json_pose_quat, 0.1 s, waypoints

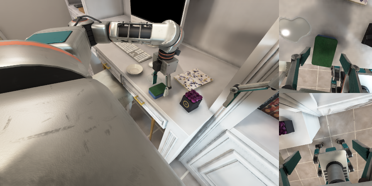R 495 3 206, 0 0 -100, 0 -100 0, 144. L 513 355 49, -1 0 -100, -11 -99 0, 90. Camera 166 64 489, 40 54 -74, 80 -59 0
{"right": {"position": [0.495, 0.003, 0.206], "rotation": [0.001, -1.000, 0.002, 0.000], "gripper": 0.144}, "left": {"position": [0.513, 0.355, 0.049], "rotation": [0.000, -0.998, 0.055, 0.004], "gripper": 0.090}}

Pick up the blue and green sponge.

{"left": {"position": [0.512, 0.356, 0.030], "rotation": [0.000, -0.999, 0.052, -0.001]}}
